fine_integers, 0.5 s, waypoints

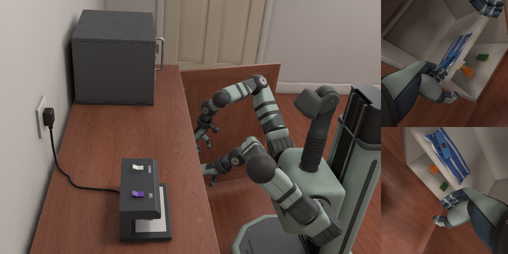R 366 -330 549, -47 -6 -88, 88 -8 -46, 30, tips 13 18 105, 17 61 106, 4 61 105, -11 61 102. L 394 -124 534, 6 -13 -99, -95 31 -10, 46, tips 13 -10 104, 18 -69 105, 3 -69 105, -11 -69 102. Camera 657 1103 1512, -13 -85 -51, -99 11 8
36569,-33004,54941,-20412,-19149,5663,3008,1258,1803,10454,1748,6074,10555,371,6067,10542,-1075,6121,10167,39413,-12373,53409,18202,-25211,2212,4595,1281,-1017,10403,1765,-6875,10520,350,-6869,10512,-1062,-6910,10210

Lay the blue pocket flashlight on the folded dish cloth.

done
